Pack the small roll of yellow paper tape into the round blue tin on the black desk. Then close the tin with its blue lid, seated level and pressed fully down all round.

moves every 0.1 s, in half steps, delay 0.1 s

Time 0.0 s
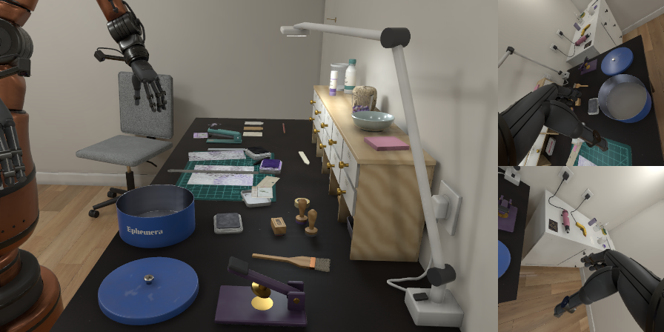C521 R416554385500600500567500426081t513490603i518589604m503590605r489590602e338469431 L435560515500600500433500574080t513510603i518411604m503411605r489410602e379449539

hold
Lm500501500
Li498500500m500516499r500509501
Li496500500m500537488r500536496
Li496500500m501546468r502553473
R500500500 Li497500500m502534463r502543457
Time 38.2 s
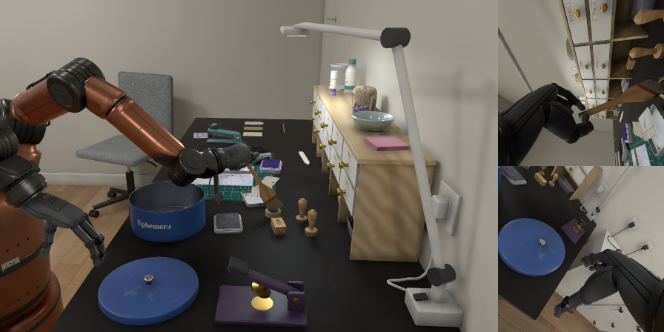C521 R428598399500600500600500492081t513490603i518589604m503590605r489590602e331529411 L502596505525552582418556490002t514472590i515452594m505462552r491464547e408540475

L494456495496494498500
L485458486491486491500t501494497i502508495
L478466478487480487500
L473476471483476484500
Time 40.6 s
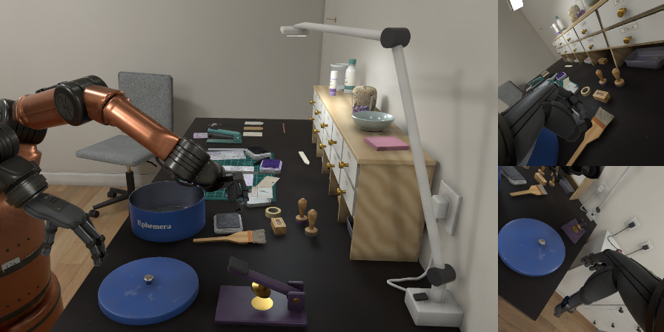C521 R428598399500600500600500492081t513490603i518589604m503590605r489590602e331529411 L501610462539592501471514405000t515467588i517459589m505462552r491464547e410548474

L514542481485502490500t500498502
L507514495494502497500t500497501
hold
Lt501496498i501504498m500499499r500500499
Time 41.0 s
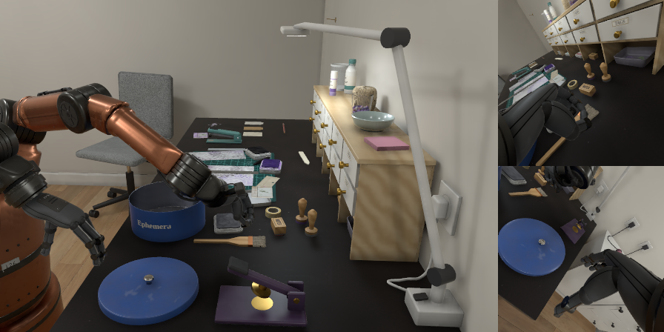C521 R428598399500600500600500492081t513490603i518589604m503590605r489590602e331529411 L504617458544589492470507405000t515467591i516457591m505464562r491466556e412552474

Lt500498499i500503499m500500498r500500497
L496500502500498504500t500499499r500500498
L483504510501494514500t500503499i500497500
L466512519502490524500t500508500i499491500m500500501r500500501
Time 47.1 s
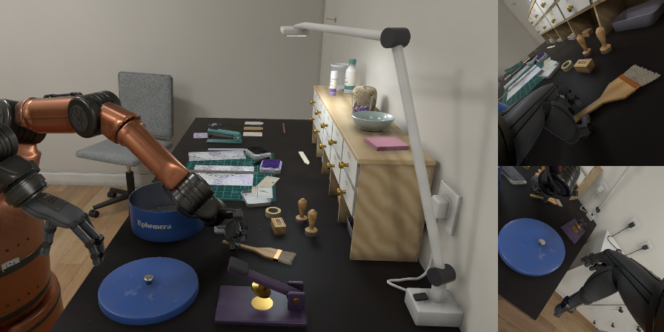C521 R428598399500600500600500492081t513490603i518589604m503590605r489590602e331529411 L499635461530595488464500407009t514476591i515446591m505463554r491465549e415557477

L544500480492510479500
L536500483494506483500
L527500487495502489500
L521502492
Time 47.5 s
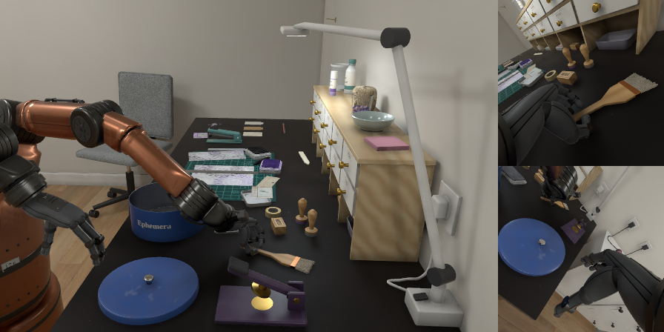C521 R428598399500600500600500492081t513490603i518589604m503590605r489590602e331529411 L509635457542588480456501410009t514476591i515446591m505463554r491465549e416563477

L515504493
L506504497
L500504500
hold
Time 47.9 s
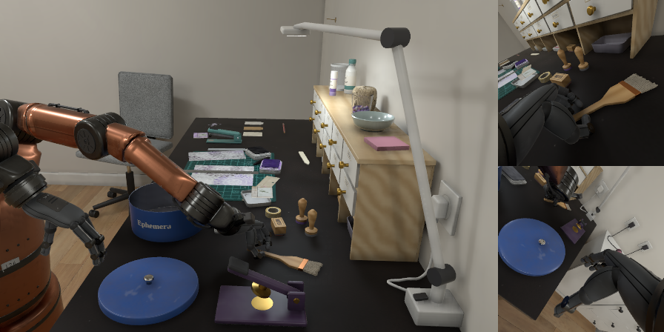C521 R428598399500600500600500492081t513490603i518589604m503590605r489590602e331529411 L513636455544588479456500410009t514476591i515446591m505463554r491465549e417570478

L500500500
hold
hold
L500496500t501497499i500502500
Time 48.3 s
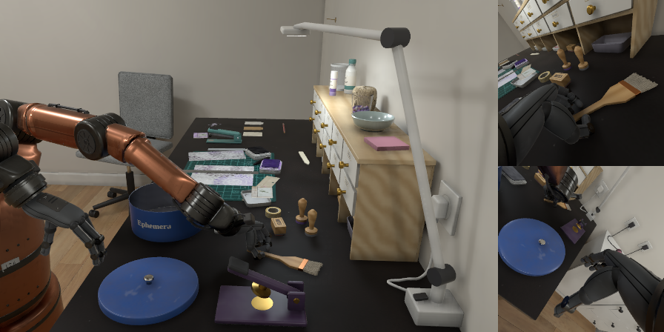C521 R428598399500600500600500492081t513490603i518589604m503590605r489590602e331529411 L513636455544587479456500410009t514476591i515446591m505463554r491465549e417570478

L498494500t500499500i500501500
L496484504t500501500i500499500
L493470507500502500500t500504501i500497500
L492450515506512505500t499506500i499494500e496432504
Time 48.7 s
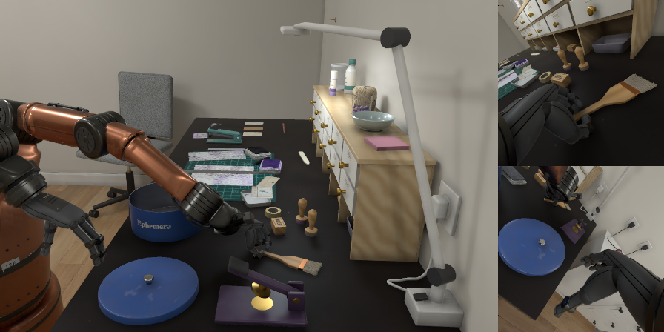C521 R428598399500600500600500492081t513490603i518589604m503590605r489590602e331529411 L512635455544587479456500410009t514476591i515446591m505463554r491465549e417568477

L491438525511520511500t498514502i498484502m500501504r500501503e492418517
L493434550515524514500t499517508i499483509m500500505r500501504e497412534
L497440574515526516500t499516508i499487508m500500505r500501505e499414552
L503458593515526516500i500492506m500500504
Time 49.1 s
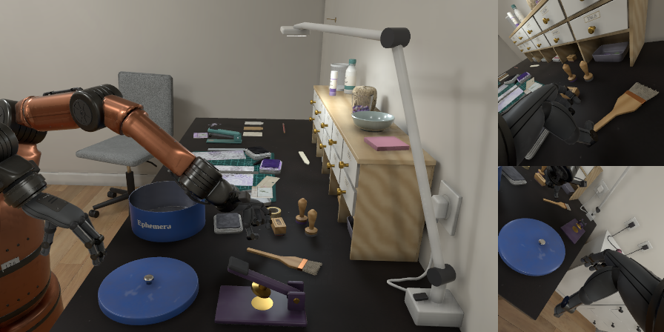C521 R428598399500600500600500492081t513490603i518589604m503590605r489590602e331529411 L511623461536591480445503417029t513489594i513431596m505463557r491466551e416551481

L508480601515526514500t500505503i500496502m500500503r500500503
L512492606515526514500t500502501
L514494606513526513500m500500501
L518502604513524513500
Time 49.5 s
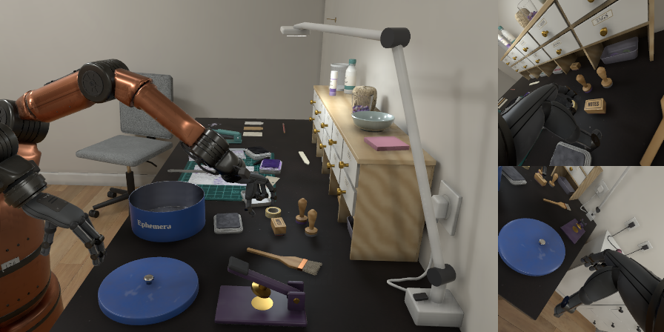C521 R428598399500600500600500492081t513490603i518589604m503590605r489590602e331529411 L512618482522596485429505430043t513499600i513422601m505463562r491466555e418540495

L525512597515524514500
L531526575515526515500
L531536551515526516500
L525536531515526514500
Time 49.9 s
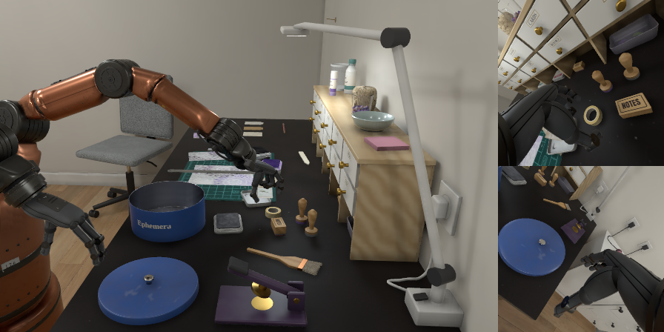C521 R428598399500600500600500492081t513490603i518589604m503590605r489590602e331529411 L517620502510599492417503445043t513499600i513422601m505463562r491466556e422543510

L519526516513526511500
L509512507507516507500
hold
hold
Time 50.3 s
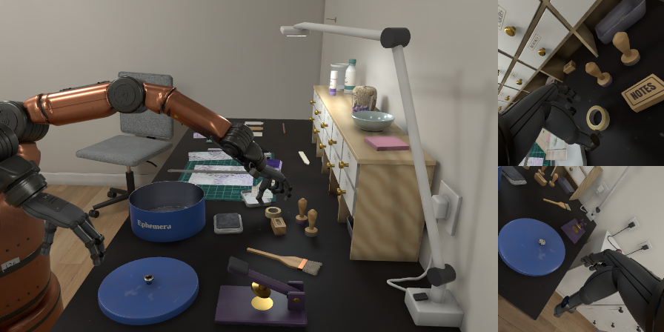C521 R428598399500600500600500492081t513490603i518589604m503590605r489590602e331529411 L521626507500600499409500459043t513499600i513422601m505463562r491466556e426553514

L500500498
hold
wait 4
L498498498
hold
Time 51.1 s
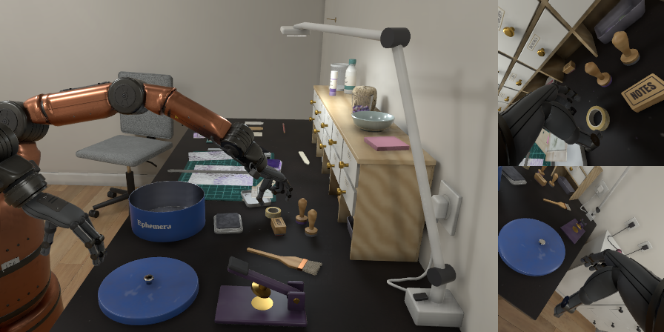C521 R428598399500600500600500492081t513490603i518589604m503590605r489590602e331529411 L521626507500600499409500459043t513499600i513422601m505463562r491466556e426554514

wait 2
Lt500501500i500499500m500500501
Lt500503502i501496502m499499510r500501504
Lt500507503i502494503m498492527r500499521
Lt501509503i504492503m498468539r498477542
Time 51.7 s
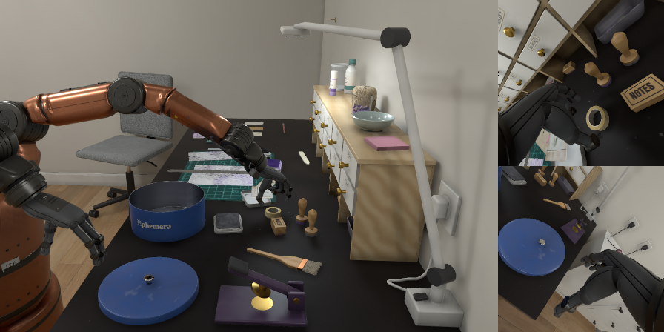C521 R428598399500600500600500492081t513490603i518589604m503590605r489590602e331529411 L521626507500600499409500459045t513500601i513420602m505464565r491466557e426553514

Lt502507501i504493501m499450531r498454541
Lt500504500m500463515r498447523
Lm501478501r500469505
Lm500490499r500484498
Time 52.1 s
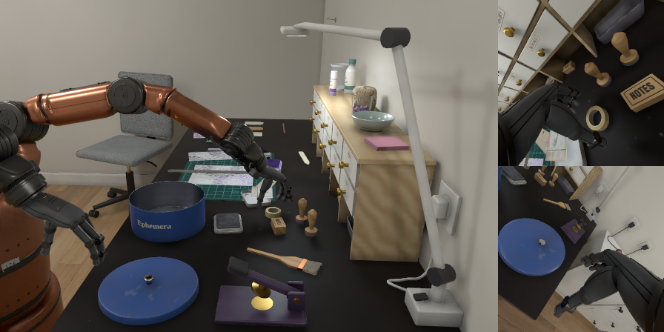C521 R428598399500600500600500492081t513490603i518589604m503590605r489590602e331529411 L521626507500600499409500459080t514509603i517411604m503420606r489426604e426553514

hold
L500500502t500491501i500505501m500505500r500503499
L498504502i500511501m500509500r500510500
L496508502t499492501i500506501m500505500r500505500
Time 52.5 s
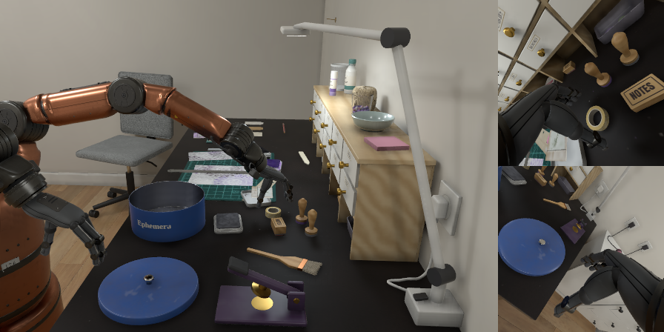C521 R428598399500600500600500492081t513490603i518589604m503590605r489590602e331529411 L521626507500600499409500459080t513508604i518412605m503413605r489413602e426553514

L496510500t499496500i500505500m500505500r500504500
L498510500t500495500i500501500m500502500
L498510500t500498500i500501500m500501500
L500510502i500501500m500501500r500501500
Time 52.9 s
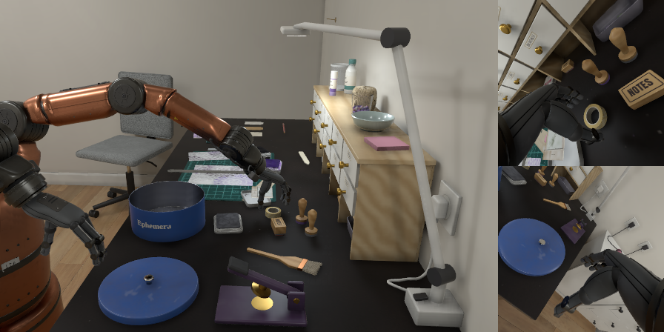C521 R428598399500600500600500492081t513490603i518589604m503590605r489590602e331529411 L520629507500600499409500459066t513499605i518421606m504421605r489420602e426554514

L500512502t500501500
L500512500
L500510500
L500508500
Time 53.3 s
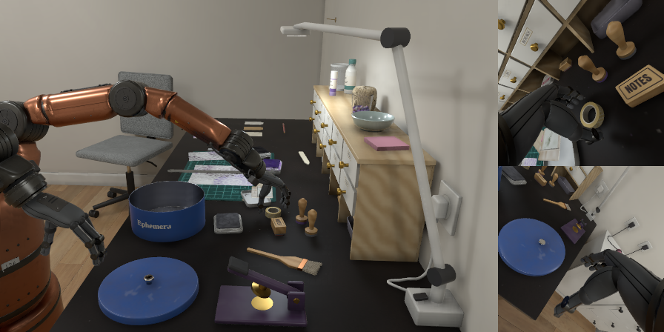C521 R428598399500600500600500492081t513490603i518589604m503590605r489590602e331529411 L520631507500600499409500459064t513499605i518422606m504421605r489421602e426555514

L500510500
L500510500
L498512502
L498510502
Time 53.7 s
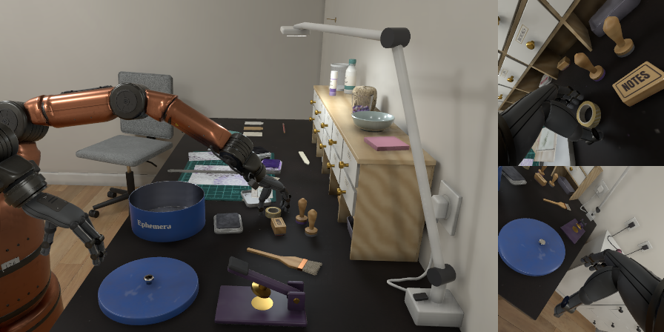C521 R428598399500600500600500492081t513490603i518589604m503590605r489590602e331529411 L520634507500600499409500459064t513499605i518422605m504422605r489421602e427557513

L500510500
L500498500
hold
hold
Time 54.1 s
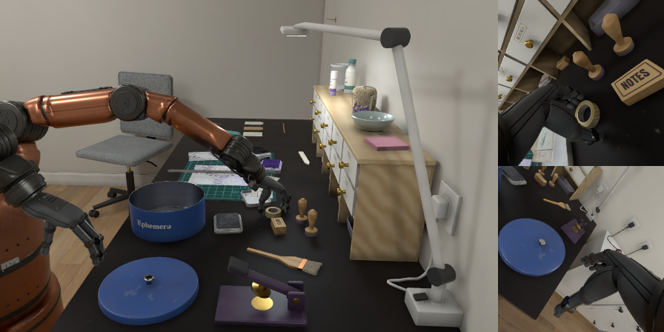C521 R428598399500600500600500492081t513490603i518589604m503590605r489590602e331529411 L520634507501600499409500459065t512499604i518422605m503422605r489421602e427558513

hold
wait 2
Lt500495500i500504500m500505500r500504500
hold
Lt500495500i500504500m500505500r500504500
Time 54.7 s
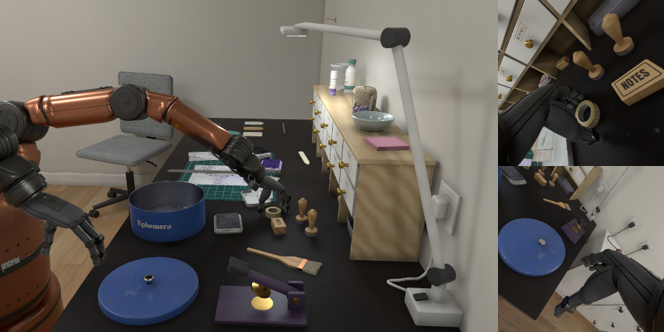C521 R428598399500600500600500492081t513490603i518589604m503590605r489590602e331529411 L520634507500600499409500459063t513498604i518423606m503423605r489422602e427557513

Lt500495500i500504500m500505500r500505500
Lt500495500i500504500m500505500r500505500
Lt500496500i500504500m500505500r500505500
Lt500496500i500504500m500505500r500505500
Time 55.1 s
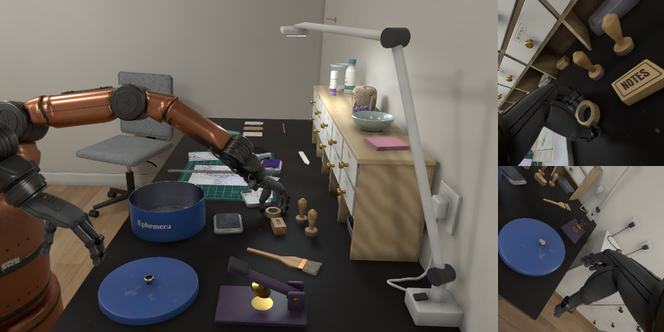C521 R428598399500600500600500492081t513490603i518589604m503590605r489590602e331529411 L520634507500600499409500459050t513492604i518428605m504430605r489428602e427557513

Lt500496500i500505500m500505500r500505500
Lt500496500i500505500m500505500r500505500
Lt500496500i500505500m500505500r500505500
Lt500501500i500505500m500505500r500505500
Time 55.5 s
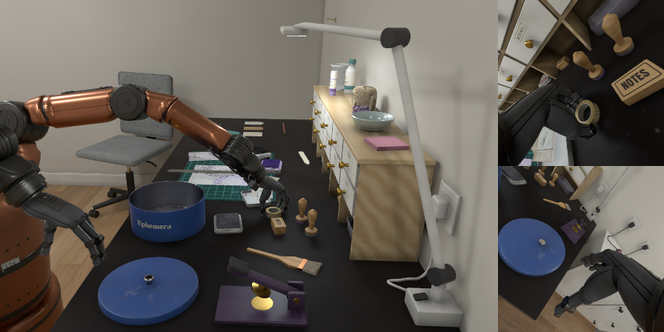C521 R428598399500600500600500492081t513490603i518589604m503590605r489590602e331529411 L520634507500600499409500459041t513488605i517434606m504435605r489434602e427557513

Lt500498500i500501500m500501500r500505500
Lt500490499i500504499m500501499
Lt501482497i500506499m500502499
L498494500t501481497i500509499m500504499
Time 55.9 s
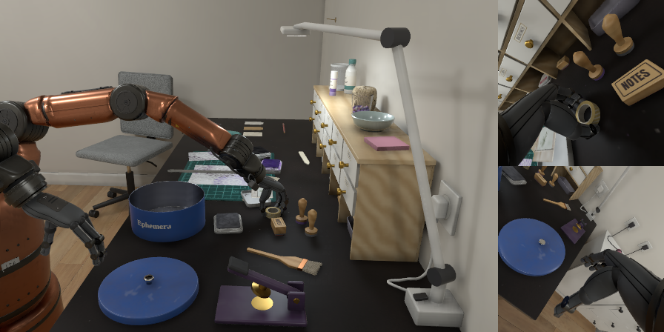C521 R428598399500600500600500492081t513490603i518589604m503590605r489590602e331529411 L520634507500600499409500459039t513488605i518436605m504437605r489440602e427557513

L498480500t501489498i500506499m500504499
L500462500t501491499i499507499
L500444500
L498426500
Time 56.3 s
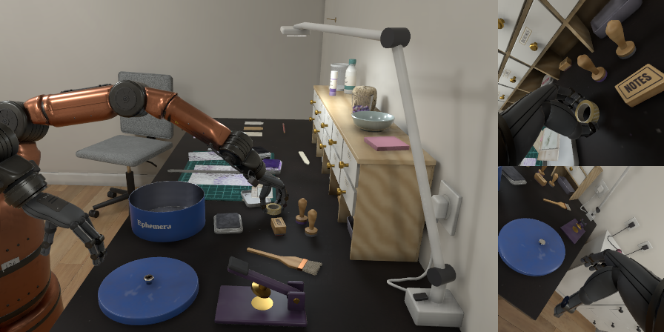C521 R428598399500600500600500492081t513490603i518589604m503590605r489590602e331529411 L520630507500600500409500459037t513486604i518436605m503436605r489441602e426555514

L492412499
L480408496
L461412492
L441428488
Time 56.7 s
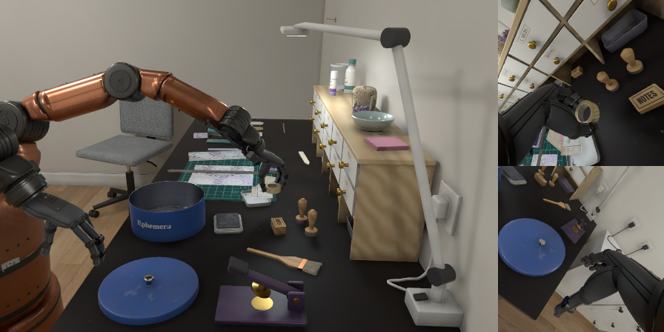C521 R428598399500600500600500492081t513490603i518589604m503590605r489590602e331529411 L518613507501600499409500459037t513486605i517436605m503436605r489441602e423543516

L421450486t500489498i500507499e445406503
L409472485e442412498
L403490482
L403502482500500502500t501487498i500508499m500505499
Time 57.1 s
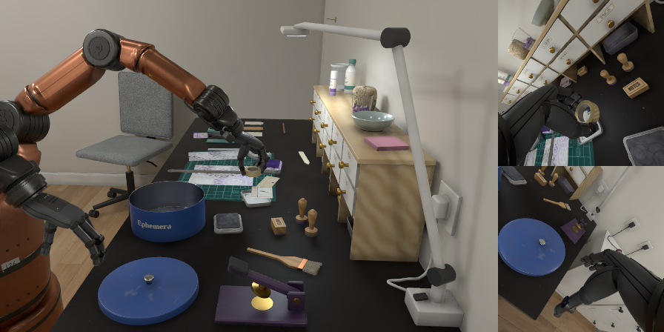C521 R428598399500600500600500492081t513490603i518589604m503590605r489590602e331529411 L503601504501600500409501460037t513486604i517436605m503436605r489441602e411523517

L401506482t500489498i500507499m500504499
L401506482t501487498i500508499m500505499
L399506480t501485498i499509499
L401506480t501487498i499508499
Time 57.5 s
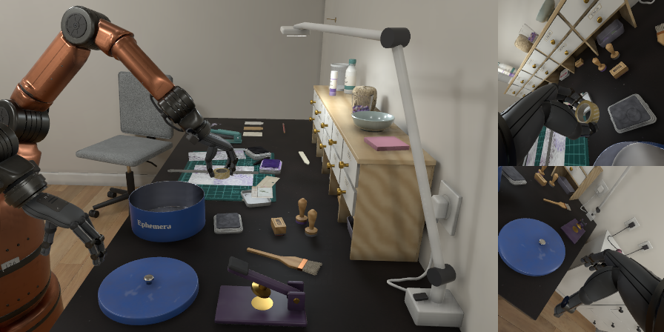C521 R428598399500600500600500492081t513490603i518589604m503590605r489590602e331529411 L482602500501600500409501460037t513486604i518436605m503436605r489441602e400511518

L403506482t501486497i499509498
L407506483t501488498i500508498
L423504484t500489498i500507499
L443504488t500490498i500506499m501504499
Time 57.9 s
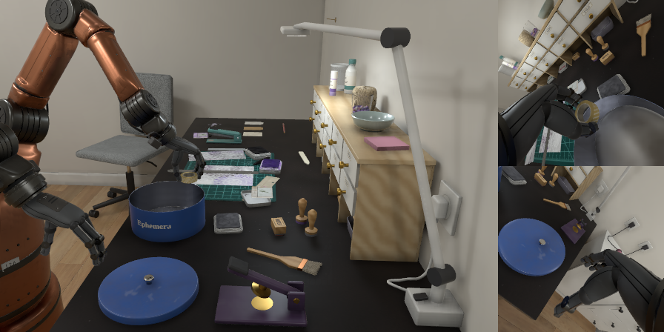C521 R428598399500600500600500492081t513490603i518589604m503590605r489590602e331529411 L461603496501600500409501460037t513486604i517436605m503436605r489441602e391504521

L460502494
L476500496
L490500499
hold
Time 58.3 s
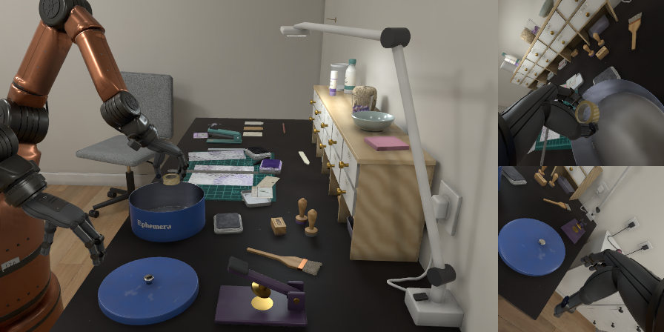C521 R428598399500600500600500492081t513490603i518589604m503590605r489590602e331529411 L452603495501600500409501460037t512486604i518436605m504436605r489441602e387502522

hold
L498518500
L498538500
L500560502
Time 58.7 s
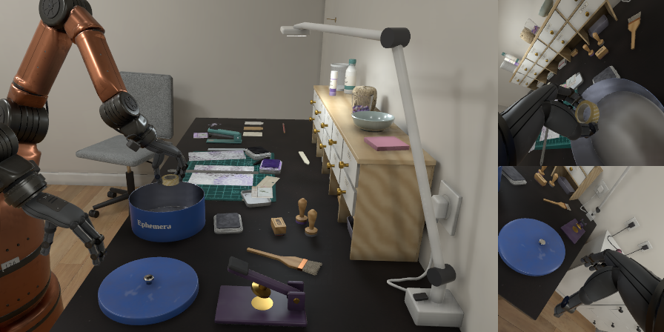C521 R428598399500600500600500492081t513490603i518589604m503590605r489590602e331529411 L451605494500600500408500460037t512486604i518436605m504436605r489441602e388503521

L502572504
L500580504
L500580502t502489499
L500570502
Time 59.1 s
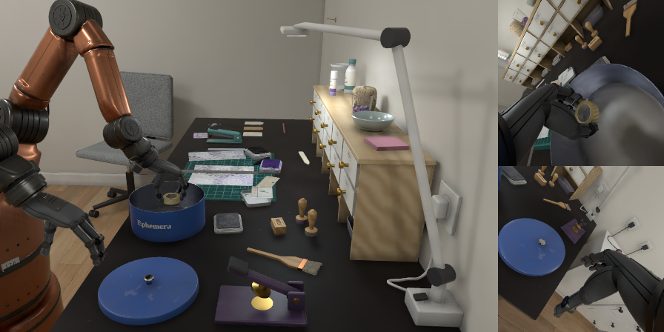C521 R428598399500600500600500492081t513490603i518589604m503590605r489590602e331529411 L451620495500600500408500460037t512486604i518436605m504436605r489441602e397509515

L500554500
L500534500
L500518500
L500506502
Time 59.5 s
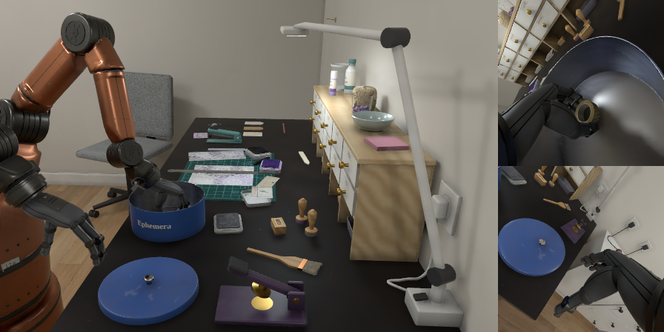C521 R428598399500600500600500492081t513490603i518589604m503590605r489590602e331529411 L451632495500600500409500460037t513486604i518436605m504437605r489441602e405516509

Lt500488498i500507499
Lt500487498i499508499
Lt500485497i499509499m500505499
L500500500t500484497
Lt500482496i500511498m500507498r500502500
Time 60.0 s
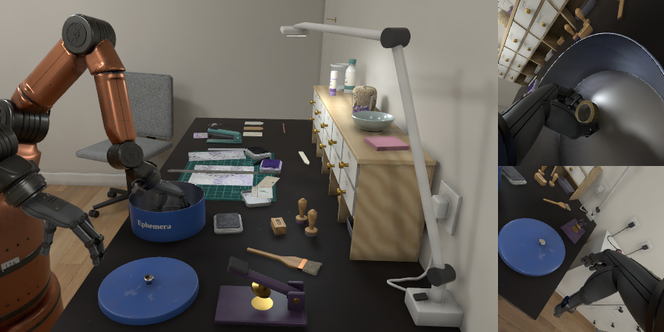C521 R428598399500600500600500492081t513490603i518589604m503590605r489590602e331529411 L452633495500600499408500460037t513486604i517436605m504437605r489441602e405517509

hold
hold
R504500504t500503501i500497501m500496500r500497500 Lt501485498i499509499m500506499
R509502511t500512501i500488501m500488500r500488500 Lt500494500i500504500m500503500
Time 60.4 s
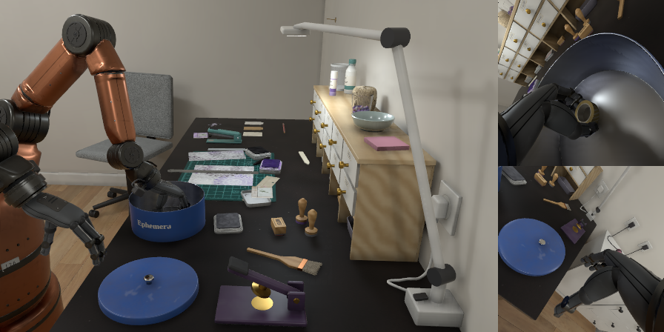C521 R428598399500600500600500492081t513490603i518589604m503590605r489590602e331529411 L452633495501600500409500460036t513486604i518436605m503437605r489443602e405517509

R516506518m500488500r500488500 Lt500501500i500499500m500499500r500499500
R520506520t500512500i500489500m500488500r500489500 L500498500t500502500i500497500m500497500r500496500
R522508522t500510500i500490500m500488500r500488500 L500488500t500504500i500495500m500495500r500494500
R524508524t500512500i500489500m500488500r500488500 L498472502t500510500i500489500m500489500r500484500
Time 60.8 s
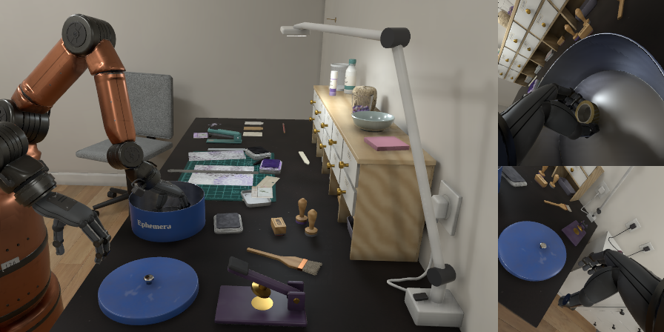C521 R431599402500600500600500492062t513502605i518576605m503577605r490577602e334530413 L452633495500600500408500460040t513488605i518435606m503435605r489441602e405517509

R524510526t500511500i500495500m500497500r500494500 L498450502t500509500i500491500m500491500
R526510527t500502500i500497500m500496500r500497500 L500432500t500505500i500495500r500490500
R526510525t500506499i500495499m500497499r500498500 L500414500
R524512524t502521495i500485497m500491498 L500404504
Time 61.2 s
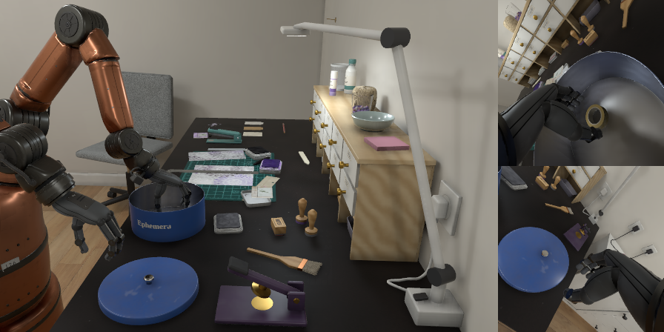C521 R436602407500600500600500492041t513514605i518567606m503567605r490567602e339532416 L452623495501600500409500460059t513496605i518425606m503425605r489426603e399510513

R522514524t500508499i500495500m500497500r500499500 L500400516
R524514524t500494501i500504501m500502501 L503404530
R524516524 L509418553
R524516522 L513434574
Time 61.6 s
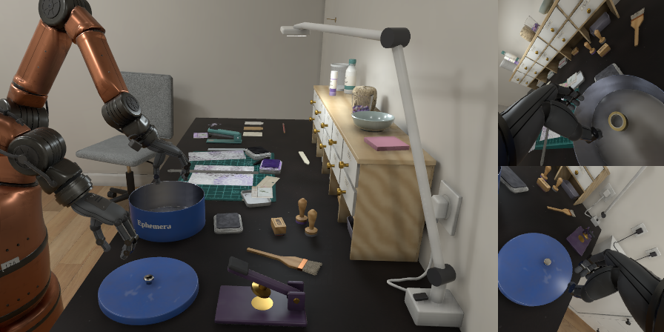C521 R441605413499600500600501492026t513522603i518560605m503563605r490565602e344536420 L452602499501600500409500460059t513496605i518425606m503425605r489425603e386501524

R524518522 L513454588
R522520522 L513468596
R520522522 L514476600
R518524520 L516476600
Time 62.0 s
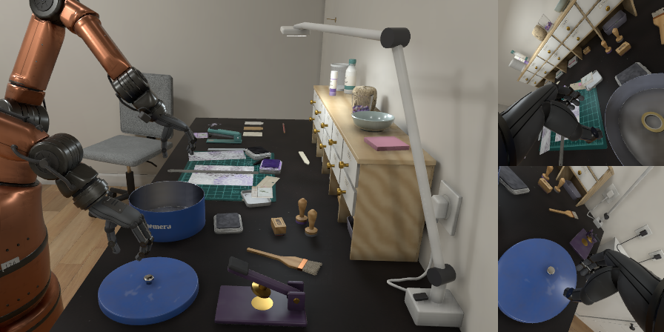C521 R446609417500600500600501492038t513514605i518564605m503565605r490565602e348540424 L455592516500600500409500460059t513496605i518425606m503425605r489425603e376498535

R516526518 L516478600
R517528516 L514478600502498500500
R515530514 L514476600
R511532511 L514476598
